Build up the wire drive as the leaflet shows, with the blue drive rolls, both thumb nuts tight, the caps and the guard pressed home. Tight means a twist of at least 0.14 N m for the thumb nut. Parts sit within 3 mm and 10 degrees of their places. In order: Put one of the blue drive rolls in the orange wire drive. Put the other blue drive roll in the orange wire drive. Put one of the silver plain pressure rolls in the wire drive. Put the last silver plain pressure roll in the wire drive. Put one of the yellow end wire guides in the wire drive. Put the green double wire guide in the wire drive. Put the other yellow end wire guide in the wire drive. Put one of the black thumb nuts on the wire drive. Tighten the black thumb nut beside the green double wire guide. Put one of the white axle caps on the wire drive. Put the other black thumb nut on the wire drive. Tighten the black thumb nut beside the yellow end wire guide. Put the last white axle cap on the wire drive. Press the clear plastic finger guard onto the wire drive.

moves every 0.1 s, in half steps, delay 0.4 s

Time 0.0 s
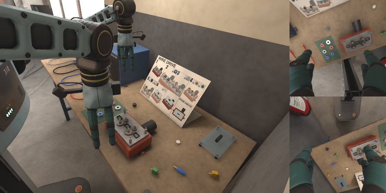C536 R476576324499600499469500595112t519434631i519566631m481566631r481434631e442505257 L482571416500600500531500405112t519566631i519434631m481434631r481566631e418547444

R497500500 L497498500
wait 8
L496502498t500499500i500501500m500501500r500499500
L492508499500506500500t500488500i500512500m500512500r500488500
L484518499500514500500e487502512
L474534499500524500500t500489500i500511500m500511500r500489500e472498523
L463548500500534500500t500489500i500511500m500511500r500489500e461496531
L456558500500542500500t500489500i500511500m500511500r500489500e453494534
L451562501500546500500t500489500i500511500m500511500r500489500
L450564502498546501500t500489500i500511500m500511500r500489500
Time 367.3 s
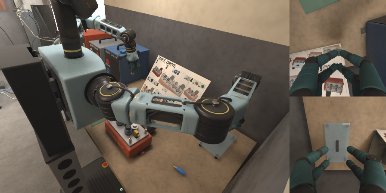C536 R601619373499600499434500575039t519473631i519528631m481528631r481472631e546565319 L490609473518598508460500592003t518512629i519493629m481493631r481504630e408541492

R507532507t500508498i500488496m500488496r500512496
R506534505t500496502i500507502m500506502r500493502
R505534506
R504534505
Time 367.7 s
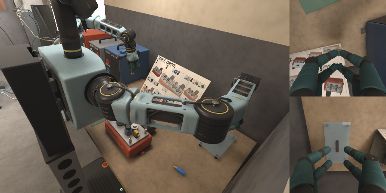C536 R601623374499600499434500575019t519481629i519516629m481517629r481484629e546566320 L490609473518598508460500592003t518512629i519493629m481493631r481504630e408541492

R504532505
R504532505t500499500i500502501
R504532505
R505532504502502499500
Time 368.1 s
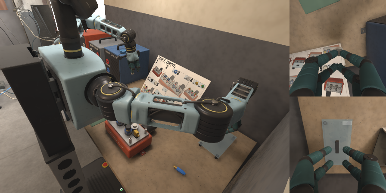C536 R603629375499600499434500575027t519478631i519521630m481521630r481479630e547567322 L490609473518598508460500592003t518512629i519493629m481493631r481504630e408541492

R504534502
R504534502
R502536503
R501534502
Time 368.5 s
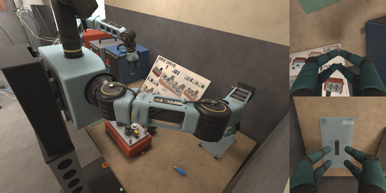C536 R604633375499600499434500575030t519477631i519523631m481522631r481478631e548569323 L490609473518598508460500592003t518512629i519493629m481493631r481504630e408541492

R498534501
R497532500
R496530501
R497528500
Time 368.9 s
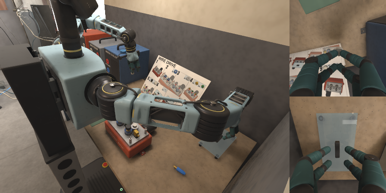C536 R605640376499600499435500576030t519477631i519523631m481522631r481477631e548571325 L490609473518598508460500592003t518512629i519493629m481493631r481504630e408541492

R498524501
R500518500
R499512498
hold
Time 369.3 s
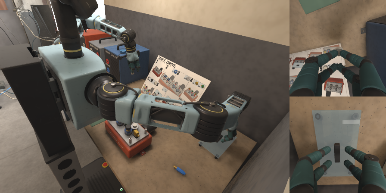C536 R605645376499600499435500576030t519477631i519523631m481522631r481477631e548573326 L490609473518598508460500592003t518512629i519493629m481493631r481504630e408541492

hold
hold
hold
R497500500
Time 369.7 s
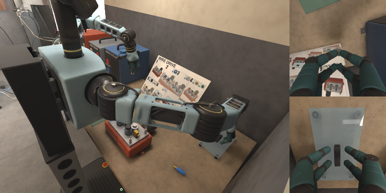C536 R605648376499600499435500576030t519477631i519523631m481522631r481477631e548574327 L490609473518598508460500592003t518512629i519493629m481493631r481504630e408541492

R498502497
hold
hold
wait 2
Rt500505500i500495500m500496500r500504500
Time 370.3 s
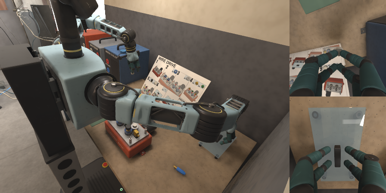C536 R605649376499600499435500576030t519477631i519523631m481522631r481477631e548574327 L490609474518598508460500592003t518512629i519493629m481493631r481504630e408541492

hold
Rt500505500i500495500m500496500r500504500
Rt500505500i500495500m500496500r500504500
Rt500505500i500495500m500496500r500504500
Rt500505500i500495500m500496500r500504500
Rt500505500i500495500m500496500r500504500
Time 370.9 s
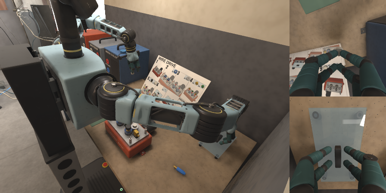C536 R605649376499600499435500576023t519481631i519520631m481520631r481480631e548574327 L490609473518598508460500592003t518512629i519493629m481493631r481504630e408541492

Rt500505500i500495500m500496500r500504500
Rt500499500i500500499m500498501r500504501
Rt500499499i500500499m500501500r500504500
Rt500508497i500489496m500491497r500508497
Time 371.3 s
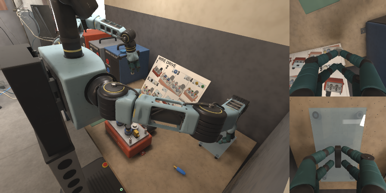C536 R605649376499600499435500576013t519486631i519515631m481516631r481484631e548574327 L490609473518598508460500592003t518512629i519493629m481493631r481504630e408541492

Rt500518492i500474488m500476488r500522488
Rt500526486i500463477m500464477r500534477
Rt500526484i500461473m500463474r500536474
Rt500526485r500535475
R497494500m500464475
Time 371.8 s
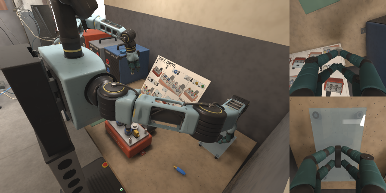C536 R605649375499600499435500576010t519488631i519514631m481514631r481488631e548574327 L490609473518598508460500592003t518512629i519493629m481493631r481504630e408541492

R497490500
R497482500
R497476500
R496468498
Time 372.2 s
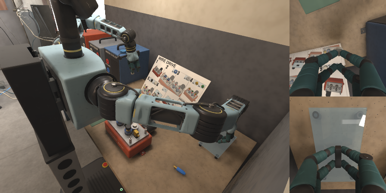C536 R605649375499600499435500576007t519489630i519513631m481513631r481489630e548574327 L490609473518598508460500592003t518512629i519493629m481493631r481504630e408541492

R494458499
R492446503
R490434507
R488428511e500472500
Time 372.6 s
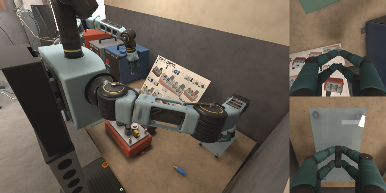C536 R605646375499600500435500576007t519489630i519513631m481513631r481489630e548573326 L490609473518598508460500592003t518512629i519493629m481493631r481504630e408541492

R488426514
R489426513
R491426511 L497500500
R491424509
